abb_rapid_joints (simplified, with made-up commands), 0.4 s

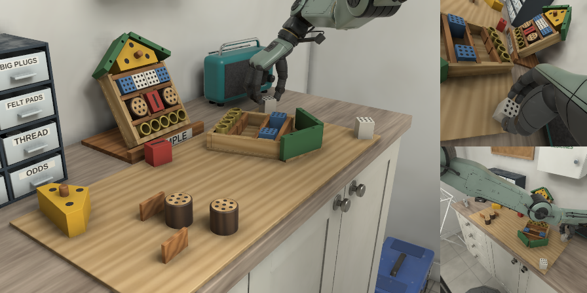R joints 34 54 29 37 -89 -100, 684 -265 62, 0 0 -100, 45 89 0, 41, tips 19 26 149, 31 85 150, 8 86 150, -13 48 80. Torso joints 776. Base. Camera -59 805 469, 60 -69 -40, -76 -65 0
MoveAbsJ [34.1,54.0,28.7,36.5,-88.6,-100.3], v10, fine, tool0;
g_MoveTo 41.1;
Set_thumb [19.2,25.6,149.1];
Set_index [30.8,85.3,150.3];
Set_middle [7.9,86.4,149.9];
Set_ring [-13.2,48.1,79.8];
Set_torso [775.7];
Set_base [0.0,0.0,0.0];

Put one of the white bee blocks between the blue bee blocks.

MoveAbsJ [34.1,54.0,28.5,36.5,-88.6,-100.3], v10, fine, tool0;
g_MoveTo 20.1;
Set_thumb [19.1,27.7,148.2];
Set_index [30.9,81.1,150.5];
Set_middle [7.9,81.2,150.0];
Set_ring [-13.2,48.0,79.1];
Set_base [0.2,0.0,0.0];
